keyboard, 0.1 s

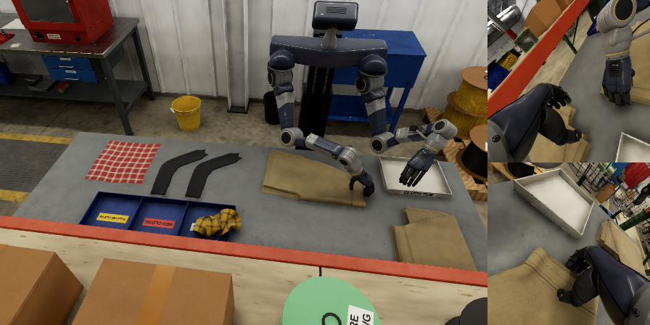R 529 1164 1001, -8 100 1, 99 9 -14, 49, tips 15 15 124, 21 79 125, 4 79 125, -13 80 122, -28 82 109. L 675 1001 922, -10 99 -9, 74 13 66, 60, tips 15 -9 124, 21 -84 125, 4 -84 125, -13 -84 122, -28 -87 109. Base. Camera 1183, -1 70 71, 100 2 0

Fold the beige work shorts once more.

R> f2
